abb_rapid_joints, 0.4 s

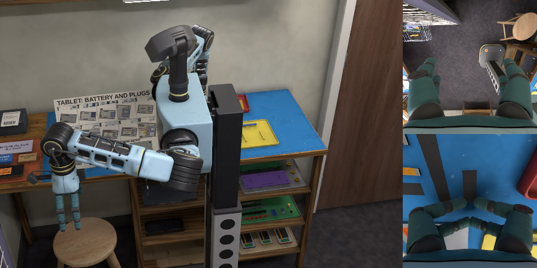R joints 61 133 -143 90 -37 27 -93, -112 -582 854, -1 5 -100, -100 -6 0, 9, tips 19 -12 109, 19 13 109, -19 6 107, -19 -6 107. L joints -1 121 20 96 123 -103 106, 386 408 1290, 0 0 -100, 0 -100 0, 112, tips 19 66 131, 19 -66 131, -19 -66 131, -19 66 131. Torso joints 790. Base. Camera 207 1409 2227, -13 -80 -59, -99 16 1
T_ROB_R: MoveAbsJ [60.7,133.0,-143.0,90.3,-36.9,26.9,-93.2], vmax, fine, tool0;
T_ROB_R: g_MoveTo 9.3;
T_ROB_R: Set_thumb [18.6,-12.3,108.6];
T_ROB_R: Set_index [18.6,13.1,109.4];
T_ROB_R: Set_middle [-18.6,5.6,107.2];
T_ROB_R: Set_ring [-18.6,-5.7,107.3];
T_ROB_L: MoveAbsJ [-0.8,120.6,20.3,96.1,123.5,-103.3,105.9], vmax, fine, tool0;
T_ROB_L: g_MoveTo 111.7;
T_ROB_L: Set_thumb [18.6,66.1,131.1];
T_ROB_L: Set_index [18.6,-66.1,131.0];
T_ROB_L: Set_middle [-18.6,-66.1,131.0];
T_ROB_L: Set_ring [-18.6,66.1,131.0];
Set_torso [789.5];
Set_base [0.0,0.0,0.0];

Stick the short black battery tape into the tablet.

T_ROB_R: MoveAbsJ [60.4,133.2,-142.8,90.6,-37.0,26.9,-93.2], vmax, fine, tool0;
T_ROB_R: g_MoveTo 0.0;
T_ROB_R: Set_thumb [18.6,-6.6,104.7];
T_ROB_R: Set_index [18.6,4.1,102.8];
T_ROB_R: Set_middle [-18.6,0.1,103.5];
T_ROB_R: Set_ring [-18.6,-0.2,103.6];
Set_base [0.1,-0.1,0.0];
